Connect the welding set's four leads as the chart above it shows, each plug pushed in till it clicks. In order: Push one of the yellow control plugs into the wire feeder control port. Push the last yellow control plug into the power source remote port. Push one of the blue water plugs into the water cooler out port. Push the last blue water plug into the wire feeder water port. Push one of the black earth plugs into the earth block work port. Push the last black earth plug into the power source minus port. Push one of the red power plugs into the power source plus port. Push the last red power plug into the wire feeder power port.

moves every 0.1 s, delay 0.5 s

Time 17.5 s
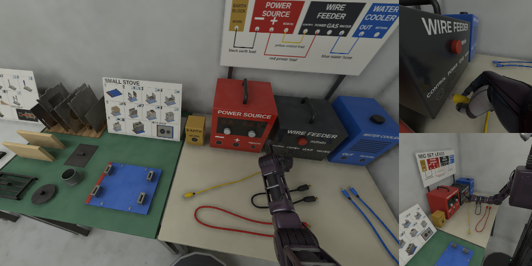C548 R591662357511579561598500482006t513526604i513551606m506538553r492536547l482535543e556619267 E507548

R500500501501501500500
R500501504503503499500
R499502506504504499500
R499502507503503500500
R500500507502501500500
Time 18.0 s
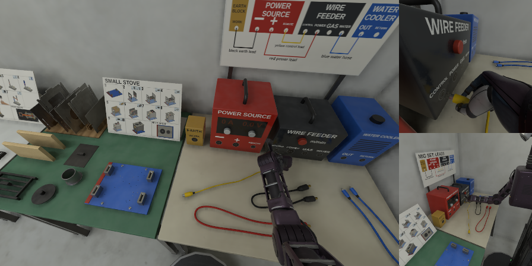C548 R591662357511579561598500482007t513525605i513551606m506537554r492536548l482535544e556619267 E507548

R500499506
R500500505
R500500504
R500499504
R500499504t502509498i501492498l501499501
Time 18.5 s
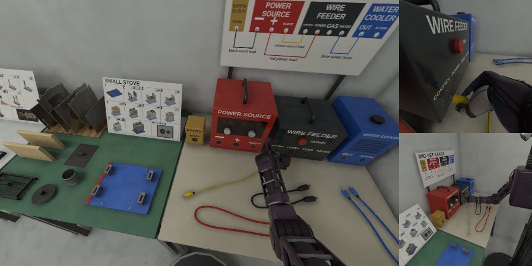C548 R592662360514576564598501478007t513525605i513551606m506537555r492536548l482535544e554618271 E507548

R500499504t503510497i502491497m500500499l501500500
Rt504511497i502490497
Rt503511496i502489496m500500498r500500499l500501499
Rt501511497i502488496
Ri502488495
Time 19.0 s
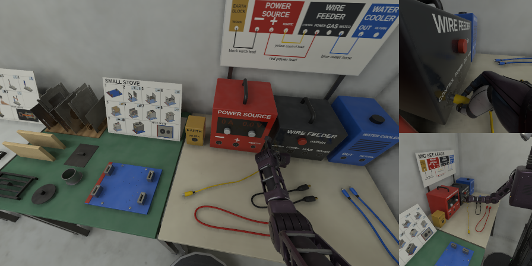C548 R592663363514575564598501478006t511525604i513551606m506537555r492536548l482535544e554616274 E507548

Rt500509497i501489496r499501499l500500499
Rt501512496i502487495
Rt501510497i502489496
Rt500507498i501493498
R498500497t501508498i501491497
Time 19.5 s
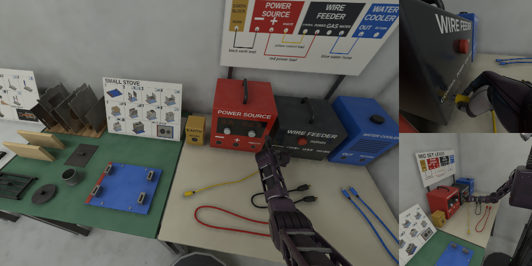C548 R592663363514575564598501478002t513529604i514548605m506538553r492536548l482535543e554616275 E507548

R497500493t501510497i501489496
R497499491t501507498i501492498
R497497492m500500501r500499501l500499501
R498498495m500500502
Rr500499502l501499502
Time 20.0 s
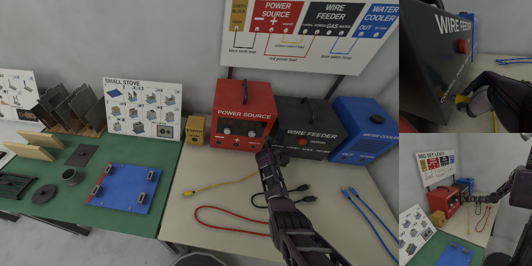C548 R592662363514575564598501478005t513526604i514550606m506537553r491536547l482535543e554616274 E507548

hold
hold
hold
hold
hold
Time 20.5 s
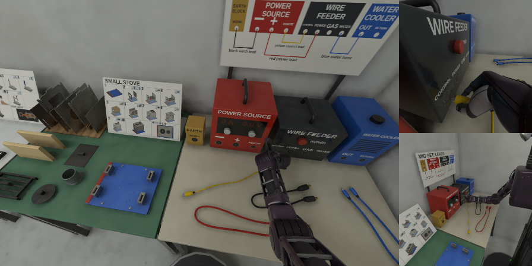C548 R592662360514575564598501478006t513525605i513551606m506537554r491535548l482534544e554618270 E507548

hold
R499498499
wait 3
R499498503
R499497506
R499498506
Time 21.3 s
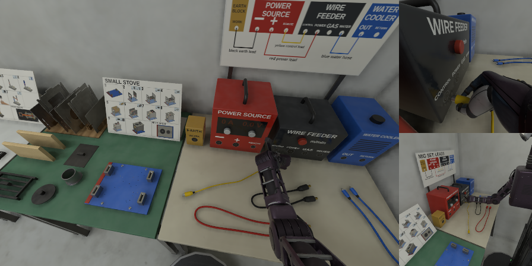C548 R592662360514575564598501478006t513525605i513551606m506537555r491535549l482534545e554618270 E507548

R499498506
R500498506
R500499505
R500499504
R500499504
Rt501509498i501489497
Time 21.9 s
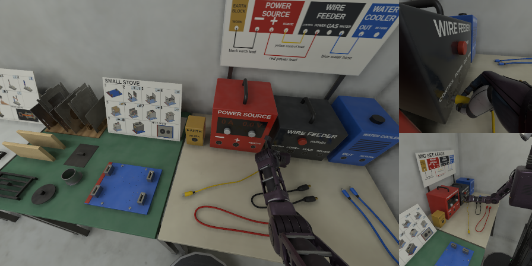C548 R592661362514575564598501478006t513525605i513551606m506537555r491535549l482534545e554617273 E507548

Rt502511497i502488496m500500499r500500499l500501499
Rt502512497i502486495r500501498
Rt502514496i502485494
Rt502518495i503482493l500500499
R499500502501500500500t503523492i504477490m500500499
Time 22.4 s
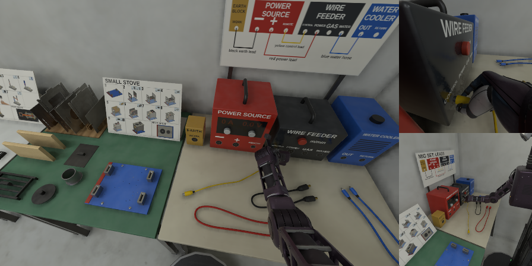C548 R592661365514576564598501478006t512525604i513551606m506537555r491535549l482534545e554615276 E507548

R499501502t504524491i505476489
R499500503501502501500
R499499505501503503500
R499499506501503504500
R499499507501503504500
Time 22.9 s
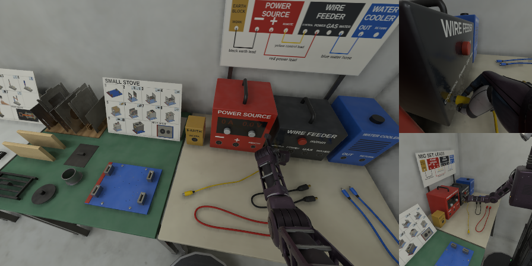C548 R592662365514575564598501478005t511526605i513550606m506538554r491536547l482535543e554615276 E507548

R499499508501503504500
R499499508501503504500
R499498509501504504500
R499498511501504504500
hold
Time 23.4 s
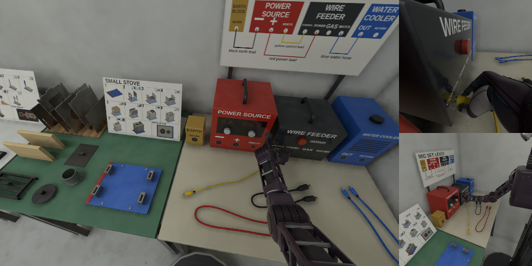C547 R592662366513575565596506473005t509527604i513551606m506537553r491536547l481535543e553613279 E507548

Rt510522491
hold
hold
R498499503500496497500
R498500501500493494500
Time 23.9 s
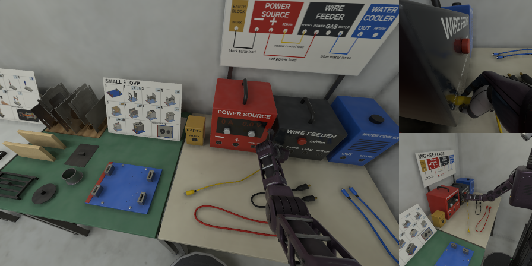C547 R593661368513576564594512467004t507527604i513551606m506537553r491536547l481535543e553610283 E507548

R498500499500492494500
R498500497500492494500t506523492
R497500497499494495500
R497500497499496497500
R497500497500497498500
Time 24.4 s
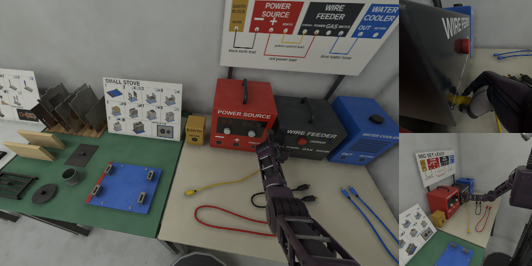C548 R592661367513575564595508471005t509527604i513551606m506537553r491536547l481535543e553612281 E507548

hold
R498500498500500500500
hold
hold
R498500499t502518494i504480493
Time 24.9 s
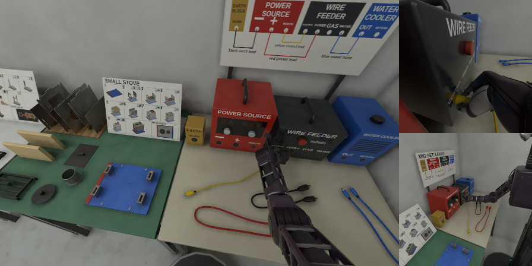C548 R592662366512575565598501481005t512527605i513551606m506537553r491536547l482535543e554615276 E507548

Rt501506498i501493498
R498498500t500499500i498501500
R499495501t498496500i493503499
R498489496t499495500i497504499
R496482489t500491500i498508499m500499504r500500501l500500501
R495475481t500494500i499507499m500500505r500498505l501498504
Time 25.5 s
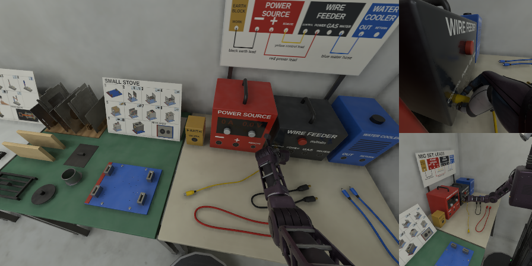C548 R592662365512575565598501481005t514527605i520551607m506537553r491536547l482535543e554615276 E507548

R493472475501497499500t501497500i500503500m500500505r500499504l500499503e507516468
R483474473505488497500m499500505e511518456
R472479475509479495500t500501500i500499500m499500504r500500502l501499502e513516448
R464486478512472493500m500500502l501499503e516512446
R460491482512469492500m500500502e520506449
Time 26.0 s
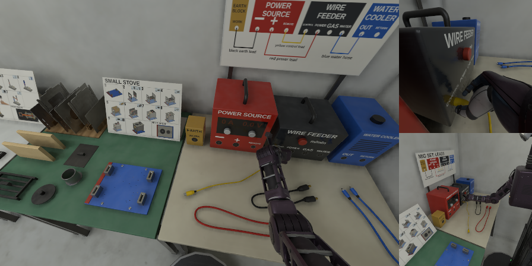C548 R591655362512575565598501481017t512519605i512560606m506537556r491535549l482534544e554618270 E507548

R457495484511467493500r500500502e523500457
R456497485510466494500l500500501e526494464
R457500485509466494500l500500501e529490473
R457502486507466493500r500500501e532486483
R455502486505465494500
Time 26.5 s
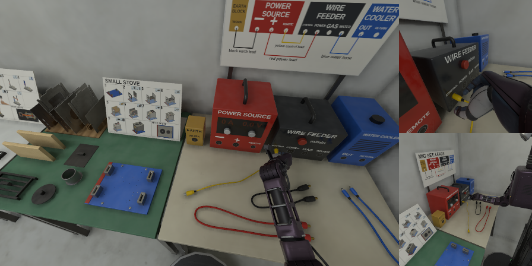C548 R576644351492564576598491518017t512519605i512560605m505537561r491535553l482533549e562625245 E507548

R452502486502464494500r500499501
R450505486500464494500
R449508486497465495500
R445510484494465495500
R443511482491466495500
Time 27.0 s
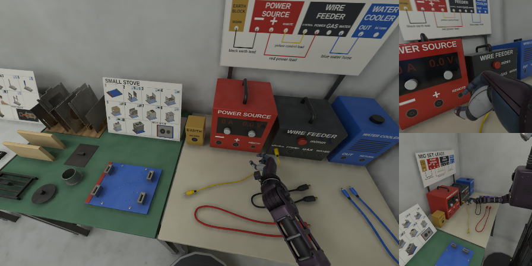C548 R551644343453557567568475569017t512519605i512560605m505537562r491534555l482533550e576620233 E507548

R444514483489469495500
R449517485487473495500
R456518487486477496500
R468518489488483496500
R481519494491488497500
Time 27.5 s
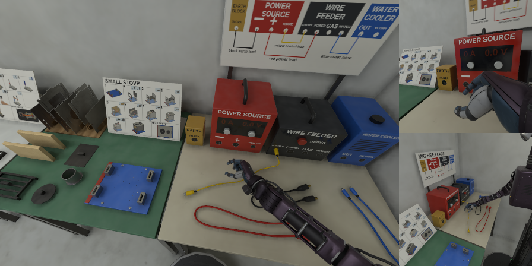C548 R521648333428565524511476597017t512519605i512560605m505537562r492534556l482533550e591607251 E507548

R491517498494493498500
R497510500
hold
hold
R499500499
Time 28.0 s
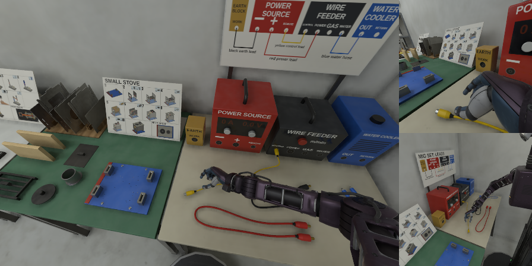C548 R501658325431570484475497597017t512519605i512560605m505537562r492534556l482533550e586595277 E507548

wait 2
R492504497501500498500
R486508494501500496500
R482509492501501495500
R480509492502501494500e488512499
R482511493502501495500
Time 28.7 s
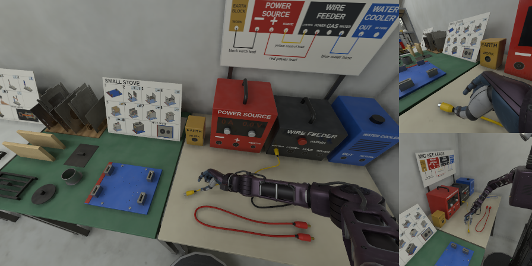C548 R501660325432570480472500596017t512519605i512560605m505537562r492534556l482533550e583594280 E507548

R485511495501501496500
R491512497501501497500
R495513498501500497500
R498511499
R499507500
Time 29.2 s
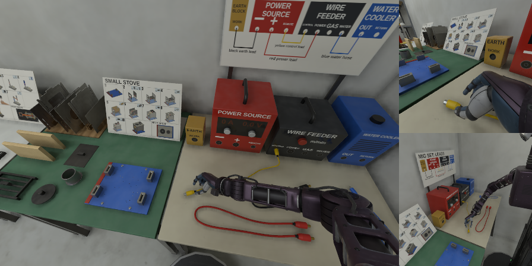C548 R493665322437576483473500596017t512519605i512560605m505537562r492534556l482533550e578600280 E507548

R499503500
hold
hold
R499500500t500506500i500494500
hold
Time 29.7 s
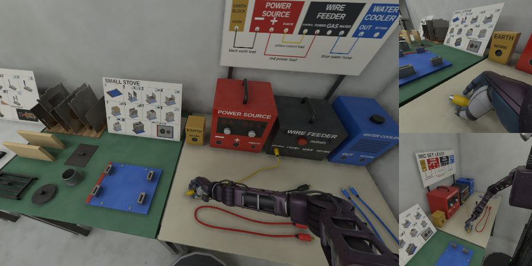C548 R490671321441579484474500596017t512519605i512560605m505537562r492534556l482533550e574604279 E507548

Rt500506500i500494500
Rt500506500i501494500
Rt500505500i501494500
Rt500502499i500498499
Rt500506498i500494498m500500499r500500499
Rt501511496i502490496m500500497r500500498l501500498
